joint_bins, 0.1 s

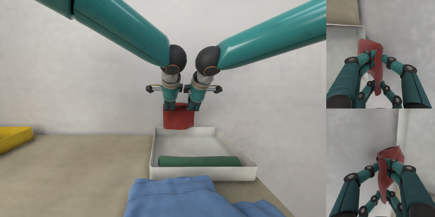R joints 98 46 -91 86 43 -55 -97, 698 -118 180, 76 0 -65, -65 -1 -76, 2, tips 0 -10 144, 12 9 146, -12 8 145. L joints 112 23 -106 68 57 -52 -88, 696 -24 181, 76 0 -65, 65 0 76, 2, tips 0 9 144, 12 -9 145, -12 -9 145. Torso joints 469. Base. Head 0 14. Camera 201 0 288, 97 0 -25, 0 -100 0

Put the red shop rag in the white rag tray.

126 126 128 125 126 130 129 0 128 128 128 128 128 128 128 128 128 126 126 128 124 127 129 128 0 128 128 128 128 128 128 128 128 128 128 128 128 128 128 128
